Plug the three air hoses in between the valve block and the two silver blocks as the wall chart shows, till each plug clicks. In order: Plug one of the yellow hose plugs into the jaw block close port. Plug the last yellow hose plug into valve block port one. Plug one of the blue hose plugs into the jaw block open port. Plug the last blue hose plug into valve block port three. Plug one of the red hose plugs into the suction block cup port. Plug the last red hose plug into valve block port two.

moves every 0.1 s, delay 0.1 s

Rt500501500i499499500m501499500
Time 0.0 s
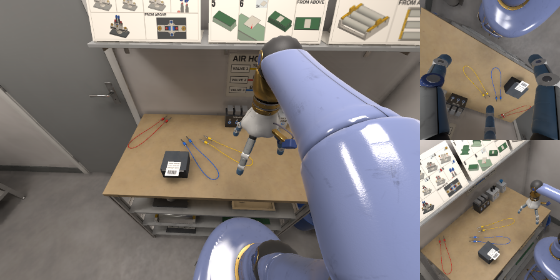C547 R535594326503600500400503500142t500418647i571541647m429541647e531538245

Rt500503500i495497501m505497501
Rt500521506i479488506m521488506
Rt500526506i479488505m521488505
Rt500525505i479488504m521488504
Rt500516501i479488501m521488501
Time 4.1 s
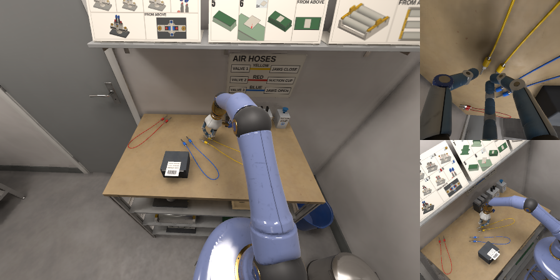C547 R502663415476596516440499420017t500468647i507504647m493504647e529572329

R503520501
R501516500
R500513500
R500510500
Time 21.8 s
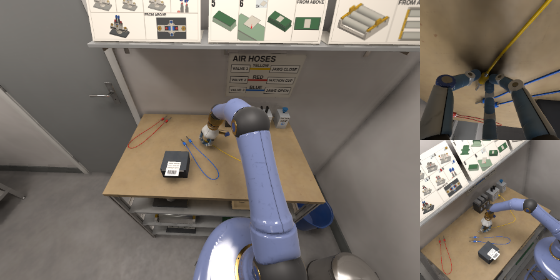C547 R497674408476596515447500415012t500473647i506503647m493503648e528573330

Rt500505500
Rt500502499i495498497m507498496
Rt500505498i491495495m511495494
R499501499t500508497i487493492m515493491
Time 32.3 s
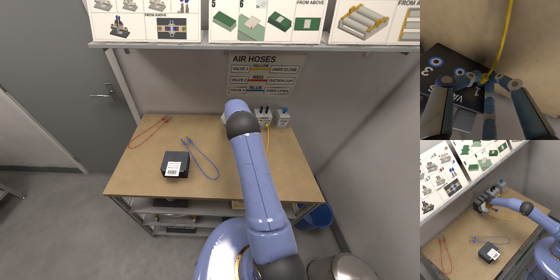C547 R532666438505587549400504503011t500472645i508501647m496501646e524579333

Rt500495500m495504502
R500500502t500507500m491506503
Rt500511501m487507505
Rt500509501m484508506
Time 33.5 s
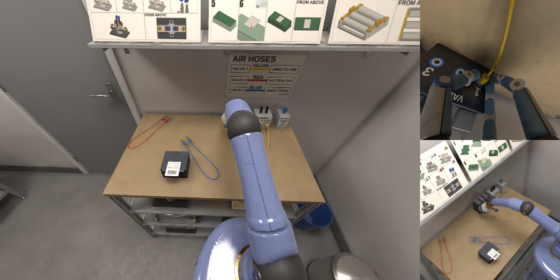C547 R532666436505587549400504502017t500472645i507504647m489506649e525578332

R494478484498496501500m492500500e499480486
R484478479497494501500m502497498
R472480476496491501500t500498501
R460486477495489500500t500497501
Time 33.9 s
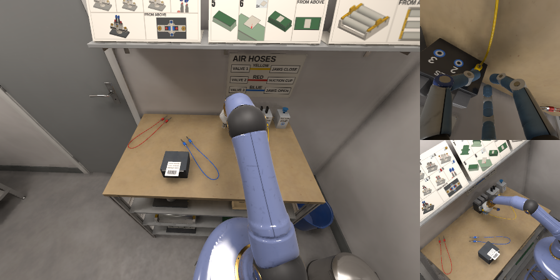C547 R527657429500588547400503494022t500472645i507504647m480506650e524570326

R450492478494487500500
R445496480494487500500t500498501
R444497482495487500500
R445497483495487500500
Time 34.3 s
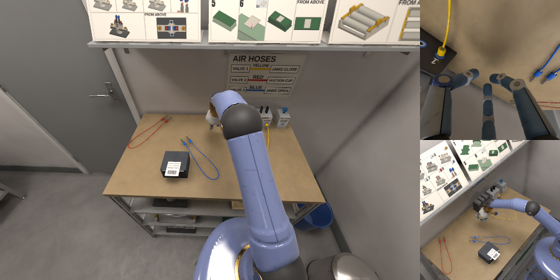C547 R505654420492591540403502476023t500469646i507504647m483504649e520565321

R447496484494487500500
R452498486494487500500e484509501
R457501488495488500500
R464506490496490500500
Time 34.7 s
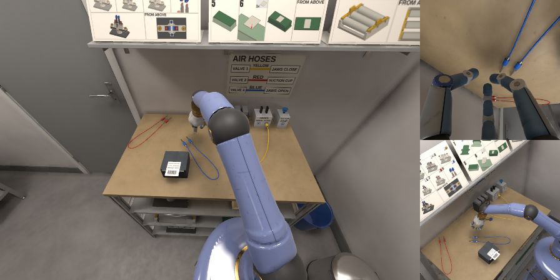C547 R483653414486594530410501457023t500468647i507504647m483504649e513568320

R472511492497491500500
R483514495498493500500
R493515498498496500500
R499510500499498500500
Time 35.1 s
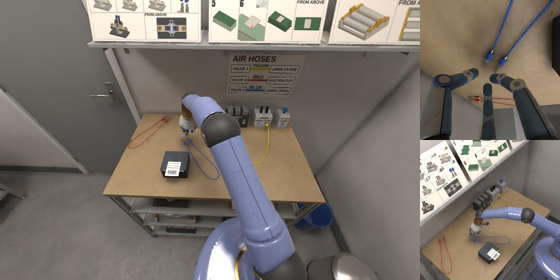C547 R472658411484596524415499447023t500468647i507504647m483504649e509573322

R500505500
hold
hold
R501500500
hold
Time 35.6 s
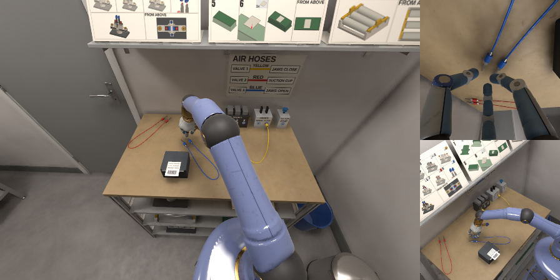C547 R472661411483596524416499446023t500468647i507504647m483504649e508574324

R500500500
R501503499
R502508498
R504515497
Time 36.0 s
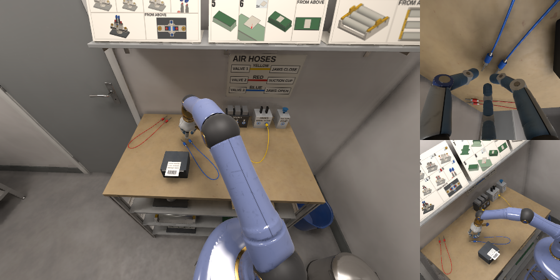C547 R472661411483596524416499446023t500468647i507504647m483504649e509574324

R504521496
R504521496
R503518497
R501514499
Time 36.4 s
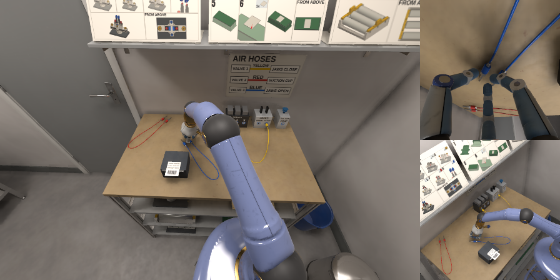C547 R474669409483596524416499446023t500468647i507504647m483504649e509575325

R501510500
R500507500
R499505499
R499503499
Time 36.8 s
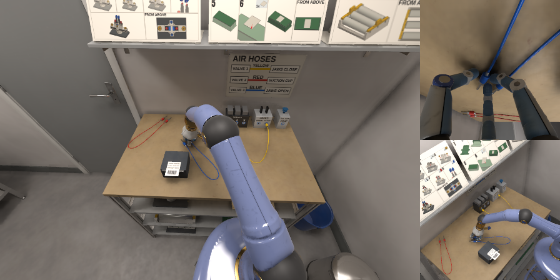C547 R474674409483596524416499446023t500468647i507504647m483504649e509577326

R500503500499499500500
hold
hold
R499503499m505500498
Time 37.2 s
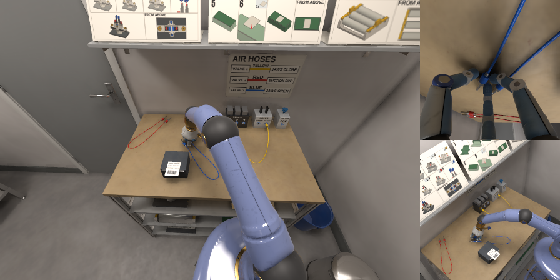C547 R474674410484596524416499445022t500469646i507504646m483504649e508578326

Rt500504500i496498500m513498497
hold
hold
Rt500505500i498499500m505498499
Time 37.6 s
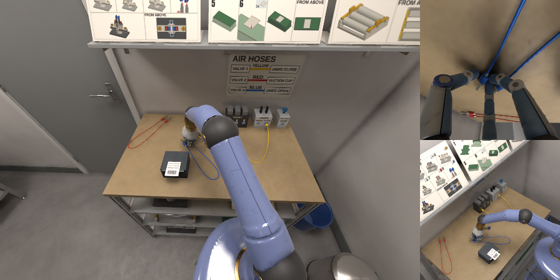C547 R474674409484596524416499445015t500470646i505503647m491504648e508577326

Rt500504500
Rt500505501
R499502500t500501500i498500499
R499501500t500503499i494497497m508497496
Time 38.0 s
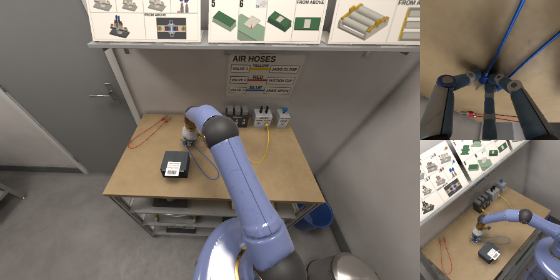C547 R474674409484596524416499445011t500473647i505502647m492503648e508577326

R499499500t500506497i489495494m512495493
R499494500t500509497i487493492m515493491
R500489500t500506498i489495493m513495493
R500486499i490496494m511495494
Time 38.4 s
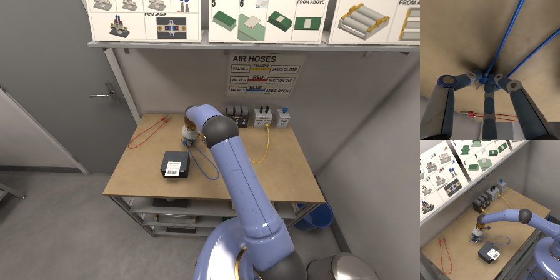C547 R474673409483596523416499445009t500475646i505501647m493502647e509577326

R500486500
R500486500
R500488500
R500490499
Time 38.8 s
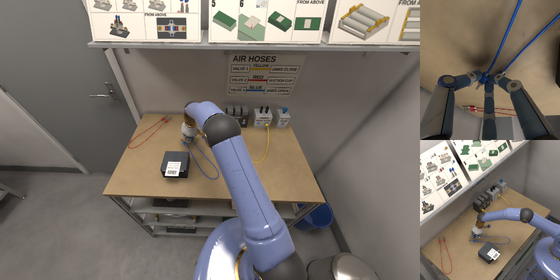C547 R474667409483596523416499445009t500475646i505501647m493502647e509575324

R500493500
R500496500
R500498500
hold
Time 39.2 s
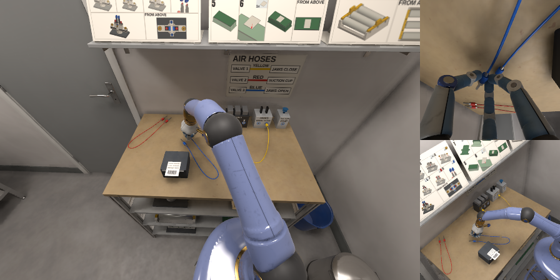C547 R473664409483596523416499445009t500475646i505501647m493502647e510573324

hold
hold
hold
R501495500500502500500t500506498i488495493m513495493
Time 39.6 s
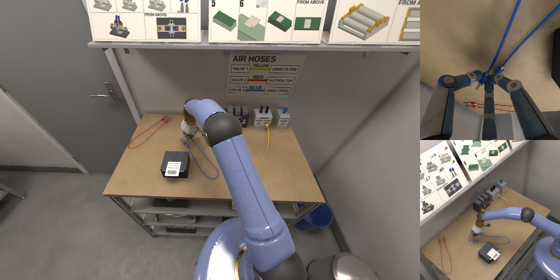C547 R473664409483596523416499445009t500475646i505501647m493502647e510573324

R502489500500503500500t500509496i485493490m516493490e496495494
R511485499500505500500i484493490m517492490e499491492
R522485500501507499500t500510497i484492490e507487492
R538489501501508499500t500509497e514485494
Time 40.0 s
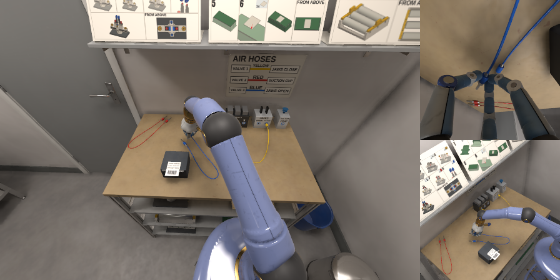C547 R476660409484596524414499449008t500476646i505501647m494502647e509571322

R550495502500509500500e519485495
R558499502500510500500
R563502502500510500500
R564502502500509499500
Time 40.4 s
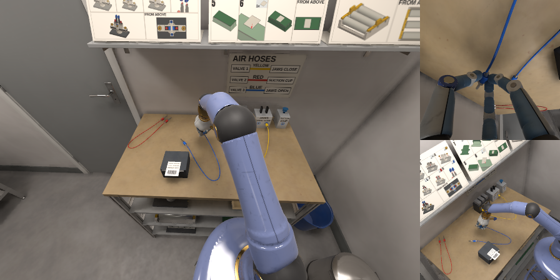C547 R496657409488596527408499462008t500476646i505501647m494501648e517564319

R564502502500509499500
R563502501500509499500
R562502500500510500500e521496501
R563502501500510500500e520498502
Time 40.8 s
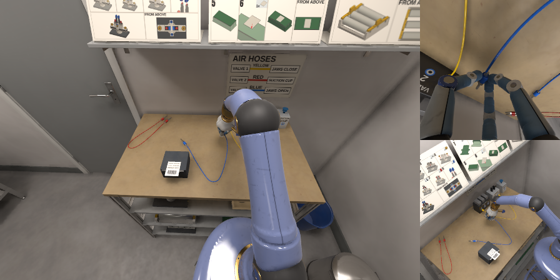C547 R524658410492595529403500475008t500476646i505501647m494501648e529561320

R565501501500509499500e522501503
R564501501500509499500
R563501502501510499500
R559503505501509499500
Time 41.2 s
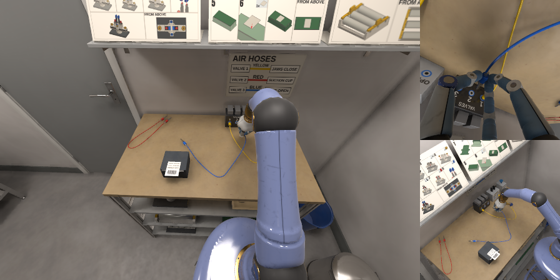C547 R552659410497595530401500489008t500476646i505501647m494501648e538561321

R552505509500509499500
R539509516500508499500
R525512522501506499500
R513512522501504500500t500511496i482492488m518492488
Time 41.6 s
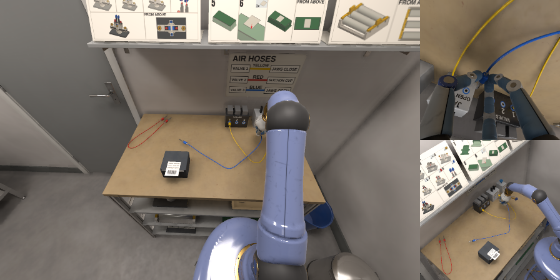C547 R574661414501595530400501502008t500476646i505501647m494501648e547567326

R504509519501503500500t500512495i480491486m520491486
R500506512t500514494i479490484m522490484
R499503506t500511495i481491487m519491487
Rt500509497i484493490m516493490
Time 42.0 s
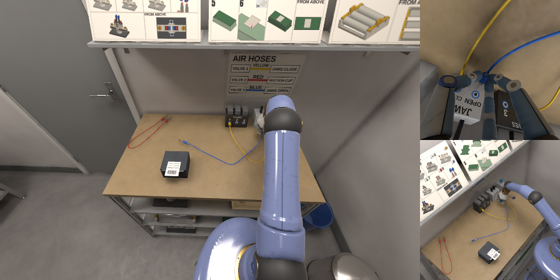C547 R578666422503595530400501506007t500476646i505501647m494501647e550575332

hold
hold
hold
R499499503t500509496
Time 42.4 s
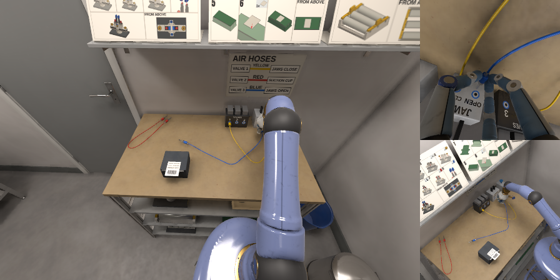C547 R578666422503595531400501506008t500476646i505501647m494501647e549576332

R498498506501499500500
R497497508
R497497509501499500500
R499499508
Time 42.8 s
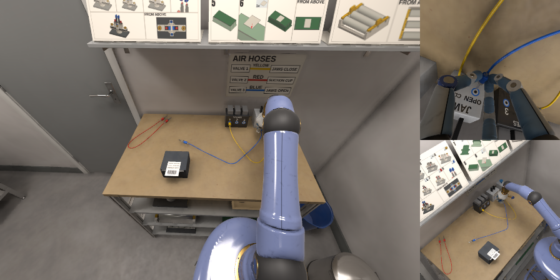C547 R577665424503595532400501506008t500476646i505501647m494501647e549577333

R500500506
R501499506
R501499506
R501500506
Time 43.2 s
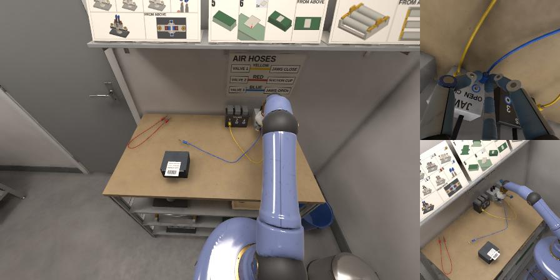C547 R577665428503595532400501505008t500476646i505501647m494501647e550580334

R501500506
R501500506
R501500506
R500499506
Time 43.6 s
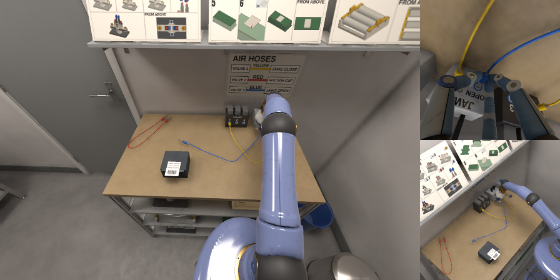C547 R577665430503595532400501505008t500476646i505501647m494501647e551583336

R500499506t500511496i482492488m518492488
R500500505t500512495i480490486m519491486
Rt500513495i478489485m521490485
hold
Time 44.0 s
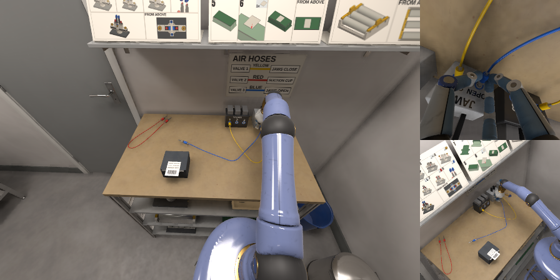C547 R577665432503595532400501505007t500476646i505501647m495501647e551585337

Ri478490484
Rt500494500i495500497m503500498
Rt500492500i503504500m498503500
Rt500493499i502504500
Rt500494499i501502499
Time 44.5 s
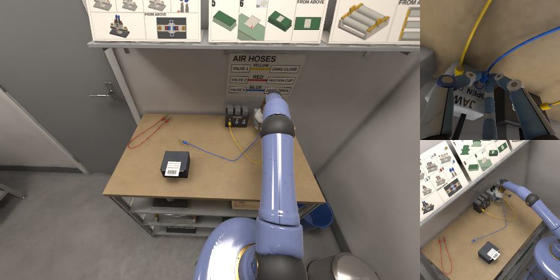C547 R577665432503595532400501505011t500473646i506502647m494502647e551585337

Rt500498500
Rt500499501
Ri499500500
hold
Rt500500501
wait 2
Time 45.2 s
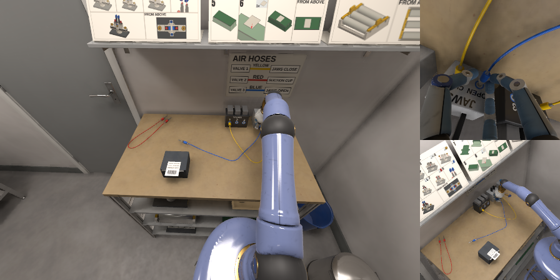C547 R577665432503595532400501505017t500468647i507504647m493504647e551585337

hold
R500501499504499499500
R500503497509498498500e494480491
R500503496511498498500
R501502496510499498500
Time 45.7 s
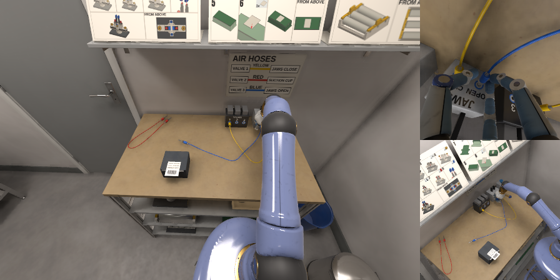C547 R577666432504592540400502503017t500468647i507504647m492504647e550581335

R501502497508499498500
R500501498505499499500
R500500499502500499500
hold
